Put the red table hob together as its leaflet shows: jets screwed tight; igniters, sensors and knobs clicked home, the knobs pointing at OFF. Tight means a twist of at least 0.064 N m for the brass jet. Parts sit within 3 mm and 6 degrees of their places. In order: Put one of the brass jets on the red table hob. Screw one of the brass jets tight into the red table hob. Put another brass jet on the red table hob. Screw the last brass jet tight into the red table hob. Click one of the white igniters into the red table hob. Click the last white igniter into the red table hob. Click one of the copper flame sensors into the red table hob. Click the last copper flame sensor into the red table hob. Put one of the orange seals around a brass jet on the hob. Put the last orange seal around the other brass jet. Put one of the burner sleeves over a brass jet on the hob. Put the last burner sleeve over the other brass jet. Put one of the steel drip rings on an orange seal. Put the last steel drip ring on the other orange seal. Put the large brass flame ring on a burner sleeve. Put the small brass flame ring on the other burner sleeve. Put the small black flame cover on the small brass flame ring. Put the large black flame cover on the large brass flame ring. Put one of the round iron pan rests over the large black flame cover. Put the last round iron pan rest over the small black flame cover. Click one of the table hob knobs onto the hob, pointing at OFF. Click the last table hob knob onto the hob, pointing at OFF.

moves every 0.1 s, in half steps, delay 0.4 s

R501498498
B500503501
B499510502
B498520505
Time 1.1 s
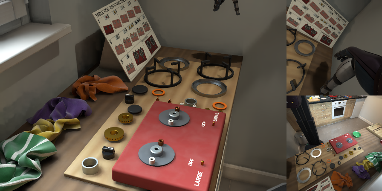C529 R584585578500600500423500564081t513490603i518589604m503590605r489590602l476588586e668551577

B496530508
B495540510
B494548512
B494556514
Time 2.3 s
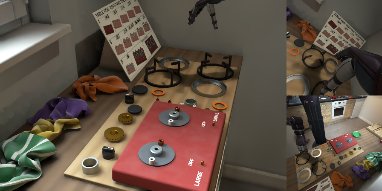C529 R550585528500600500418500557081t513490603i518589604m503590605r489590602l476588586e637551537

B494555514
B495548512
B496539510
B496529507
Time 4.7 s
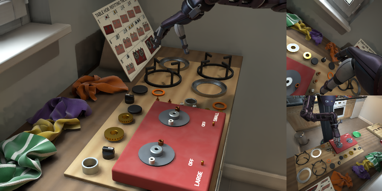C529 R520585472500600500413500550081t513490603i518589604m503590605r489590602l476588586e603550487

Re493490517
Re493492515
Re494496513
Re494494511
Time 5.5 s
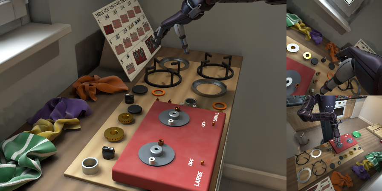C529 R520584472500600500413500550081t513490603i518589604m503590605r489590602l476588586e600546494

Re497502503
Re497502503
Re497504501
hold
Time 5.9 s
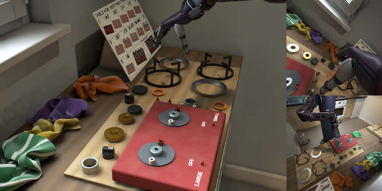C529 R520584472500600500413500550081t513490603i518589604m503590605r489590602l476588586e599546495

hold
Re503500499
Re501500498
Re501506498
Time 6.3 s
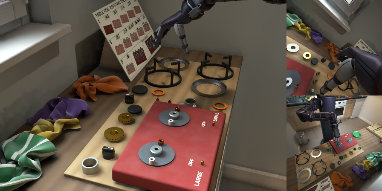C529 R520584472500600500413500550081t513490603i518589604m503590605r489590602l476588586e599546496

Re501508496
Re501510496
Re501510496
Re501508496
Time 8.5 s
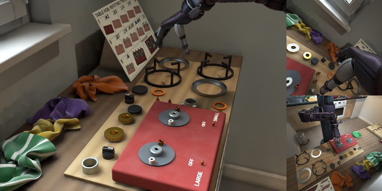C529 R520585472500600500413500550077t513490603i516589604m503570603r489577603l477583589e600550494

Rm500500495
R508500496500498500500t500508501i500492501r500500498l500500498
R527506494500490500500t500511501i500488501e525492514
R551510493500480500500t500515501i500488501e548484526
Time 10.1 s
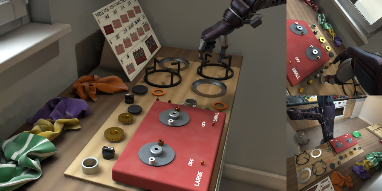C529 R551592469500600501400500495021t513516604i513562605m505537562r491533556l482533550e629551507

R501500498
hold
R501500498i500501500
R501498498500502500500
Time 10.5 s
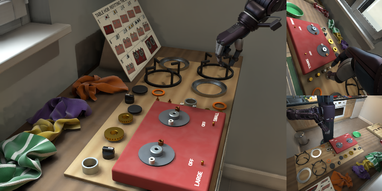C529 R561595468499600501402500481010t513523604i513556605m505537562r491534555l482533550e640555509

R501498498500506500500
R500512500500514500500
R502536501500522500500
R503562499500530500500
R501576496500536500500
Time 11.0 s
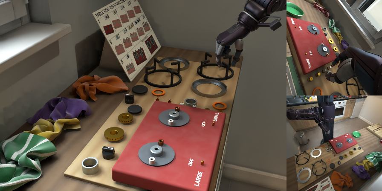C529 R561595468500600500402500482017t512519605i513560605m505537562r491534556l482533550e640555509

R500582494500538500500
R499582496500540500500e470532501
R500586500500540500500e467540498
R503590503500538500500e469546498
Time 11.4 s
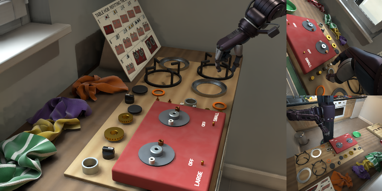C529 R561601468500600500400500495017t512519605i513560605m505537562r491534556l482533550e640557509

R504582501500530500500
R503564499502518501500
R501538496502508501500
R501516496
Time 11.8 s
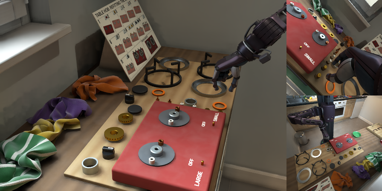C529 R561617468500600500402500522017t512519605i513560605m505537562r491534556l482533550e634564509

hold
hold
hold
hold
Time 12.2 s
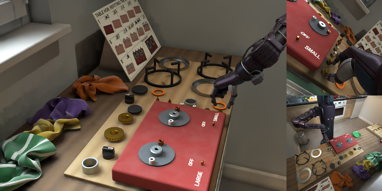C529 R562630468500600500407500536017t512519605i513560605m505537562r491534556l482533550e630571508

hold
R499498497
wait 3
R492492499
R482488505500498500500
R463490511500492500500
R449498515500488500500
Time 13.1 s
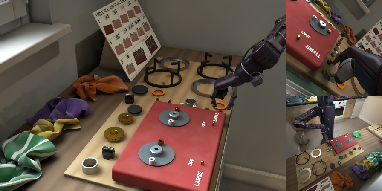C529 R562631468500600500407500536017t512519605i513560605m505537562r491534556l482533550e629572508

R451506514500488500500
R466512508e484498497
R484510503
hold
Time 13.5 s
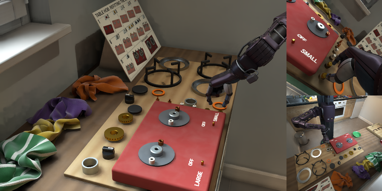C529 R557629470500600500406500533017t512519605i513560605m505537562r491534556l482533550e628571508

hold
hold
R503508499500504500500
R504514499500508500500
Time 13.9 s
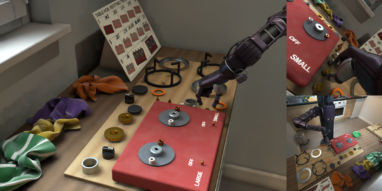C529 R551631472500600500404500529017t512519605i513560605m505537562r491534556l482533550e624570507

R504520499
R503520497502504501500
R501516498
R501510498
R500506500
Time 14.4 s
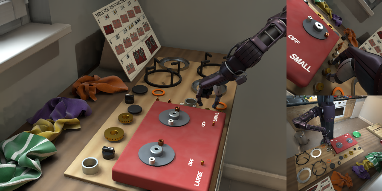C529 R552632472500600500405500531017t512519605i513560605m505537562r491534556l482533550e624571507

R501504498
hold
hold
Rt500506500i500496500
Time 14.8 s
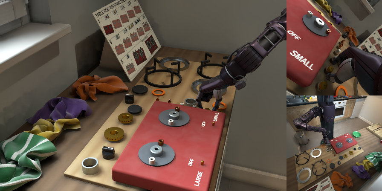C529 R552636472500600501406500533017t512519605i513560605m505537562r491534556l482533550e624573507

hold
Rt500506500i500495500
Rt500505500i500495500
Rt500505500i500495500
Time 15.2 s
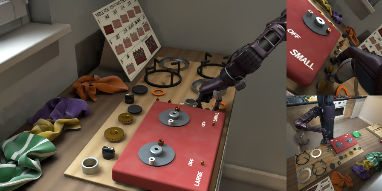C529 R552636472500600501406500533017t512519605i513560605m505537562r491534556l482533550e624574507

Rt500505500i500495500
Rt500505500i500495500
Rt500502499i500498499
Rt501506498i501494498m500500499r500500499l500500499
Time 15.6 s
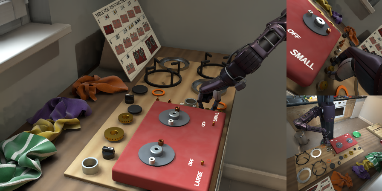C529 R552636472500600501406500533007t513526605i513554605m505537562r491534556l482533550e624574507

Rt501511496i502490496m500500497r500500497l501500498
Rt501513495i502489496
Rt501512496i502489496m500500497l501500498
Rm500500497r500500498l501500498
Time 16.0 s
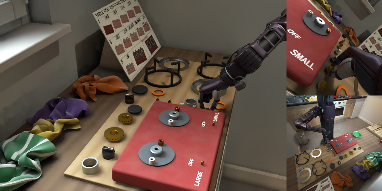C529 R552636472500600501406500533004t512528605i513552606m505537562r491534556l482533550e624574507

Rr500500498
Rm500500497r500500498l500500498
hold
Ri501489496m500500498r500500498l500500498
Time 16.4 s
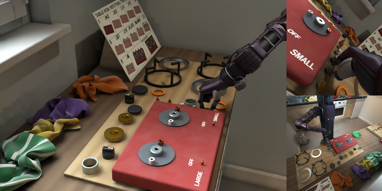C529 R552636472500600501406500533002t513530604i513551605m505537559r492534553l482533548e624574507

Rm500500498r500500498
hold
R499496497m500500498r500501498l500501498
R499490497
R499482497
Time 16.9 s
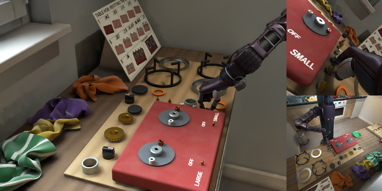C529 R552636472500600501406500533002t513529604i513551605m505537555r492534550l482533545e624574507

R497468497
R494454494
R484442484500498500500m500501499r500501499l500501500
R471438472500496500500
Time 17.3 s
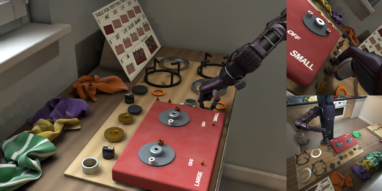C529 R552635472500600500406500533002t512529604i513551605m505537553r492534548l482534543e624573507

R455446458500494500500
R437462448500492500500e429468473
R424474442500488500500
R419478438500486500500
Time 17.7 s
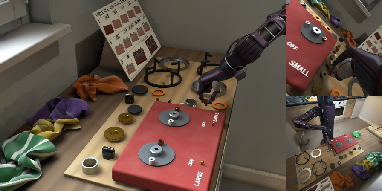C529 R550626470500600501405500532002t512529604i513551605m505538553r492535547l482534543e623570507

R424486442500488500500
R432494451499492502500
R447506462499494502500
R468514475
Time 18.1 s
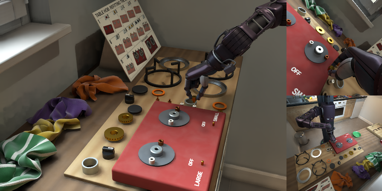C529 R537619461500600500403500526002t512529604i513551605m505538552r492535547l482535543e610564502

R485514487
hold
hold
hold
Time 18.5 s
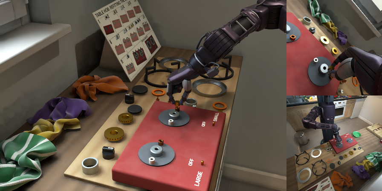C529 R524619452500600500402500520002t512529604i513551605m505538552r492535547l482535543e597564494

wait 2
R502502494
R502504494
R502508492
R500508494
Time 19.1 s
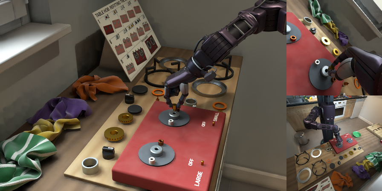C529 R523620451500600500402500520002t512529604i513551605m505538552r492535547l482535543e595565493

R499510496
R499508497
R501510498
R501508496e498498499
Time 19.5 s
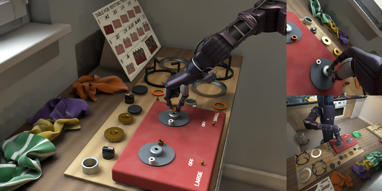C529 R523621451500600500402500520002t512529604i513551605m505538552r492535547l482535543e595566493

R503508497
R499496496
hold
hold
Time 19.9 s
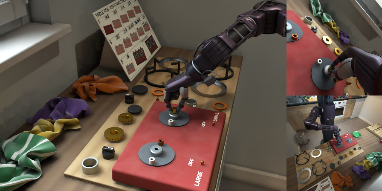C529 R523623451500600500402500520002t512529604i513551605m505538552r492535547l482535543e595567493

Rt504512496r499501500
hold
hold
Rt500507498i501493498m500500501r500499501l500500501
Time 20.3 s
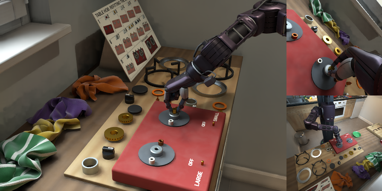C529 R523623451500600500402500520003t511529604i513551605m505538552r492535547l482535543e595567493

Rt498496500i500504500m500500502
Rt497495500i501505500r501499502l500499502
R503500499t495497500i504503500m500500502
Rt492501500i508499500m500500502r500500502
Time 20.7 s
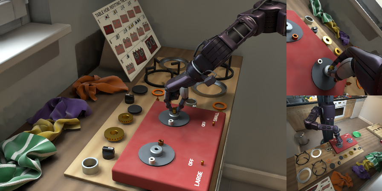C529 R523623450500600500402500520003t513529604i513551605m505538552r491536547l482535543e595566493

Rt490505500i509495500l501500501
Rt493506500i507494500m500500502l501500501
Rt500508500i502493499r500500501
Rt507511499i496490498l500500501
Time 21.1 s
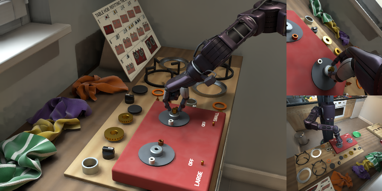C529 R523623450500600500402500520008t509525604i515555605m505538554r492535549l481534545e595566493

Rt511512498i494488496r500500501
Rt511507499i495492497
hold
Rt510508498i497492497m500500501
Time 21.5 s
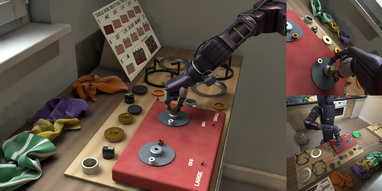C529 R523623450500600500402500520000t502532605i523548605m505538557r492535551l482534546e595566493

Rt509510496l500500501
Rt509511496i497490496r500500501
Rt509512495i497489495
hold
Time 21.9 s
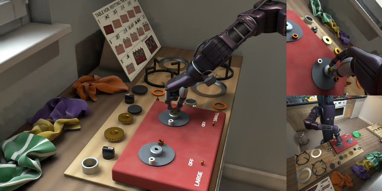C529 R523623450500600500402500520000t506531605i519548605m505538557r492535551l482534547e595566493

R501498498t508513495
Rt507514495
Rt502499500i499501500
Rt501496500i499504500
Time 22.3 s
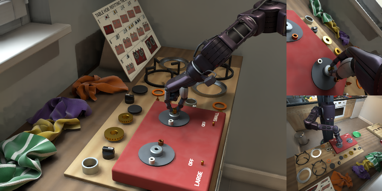C529 R523623450500600500402500520002t509530605i515550605m505538558r492535552l482534548e595566493

Ri499505500
Rt497497499i502503499
Rt493500500i507500500
Rt489503500i510497500
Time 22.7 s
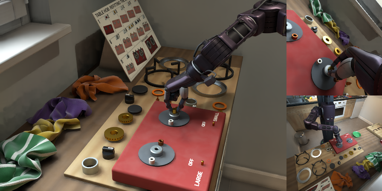C529 R523623451500600500402500520004t512528605i513552605m505538558r492535552l482534548e595566493

Rt490506500i509495500
Rt496507499i504493499
Rt504510499i498491498
Rt510512498i495488497
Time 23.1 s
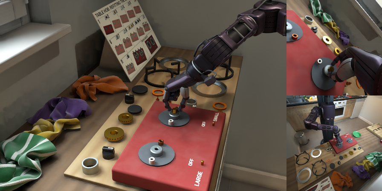C529 R523623451500600500402500520008t508525605i517555605m505538558r492535552l482534548e595566493

Rt512508499i495491497
Ri496493498
Ri496493497
Rt510509497
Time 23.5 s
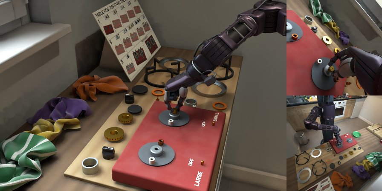C529 R523623451500600500402500520000t503533604i522547604m505538558r492535552l482534548e595566493

Rt510510497i497491496
Rt510511496
Rt510512495i497490495
Ri498489495
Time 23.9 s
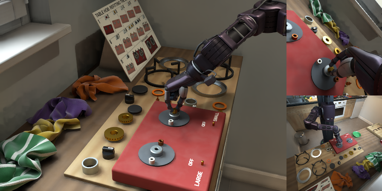C529 R523623451500600500402500520000t506532605i519548605m505538558r492535552l482534548e595566493

hold
Rt503500500i499501500
Rt502498500i499503500
Rt502496500i499505500
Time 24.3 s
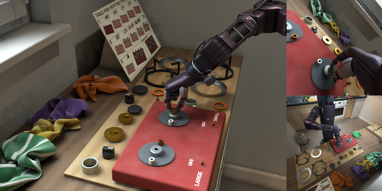C529 R523623451500600500402500520002t509530605i515550605m505538558r492535552l482534548e595566493

Rt500497500i500503500
Rt495498500i505501500
Rt490502500i509498500
Rt489505500i510495500
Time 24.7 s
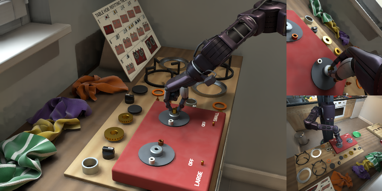C529 R523623451500600500402500520005t512528605i513553605m505538558r492535552l482534548e595566493

Rt493507500i506494500
Rt501509499i500492499
Rt508512498i495489497
Rt511512497i494488496
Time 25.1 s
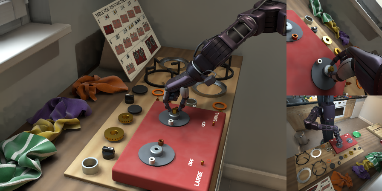C529 R523623451500600500402500520007t506526605i520554605m505538558r492535552l482534548e595566493

Rt511507499i496492498
R501500498i497493497
R501500498t511508498
Rt511509497i497491496
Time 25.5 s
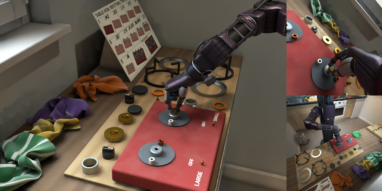C529 R523623451500600500402500520000t503534604i521547605m505538558r492535552l482534548e595566493

Rt510510496i497490496
Rt510511495i497490495
Ri497489495
Rt509513495
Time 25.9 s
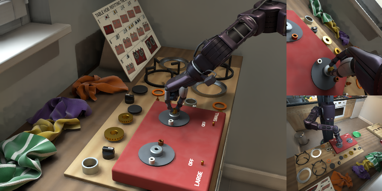C529 R523623451500600500402500520000t506532605i519548605m505538558r492535552l482534548e595566493

Ri500488496
Rt502499500i500502500
Rt501496500i499505500
hold
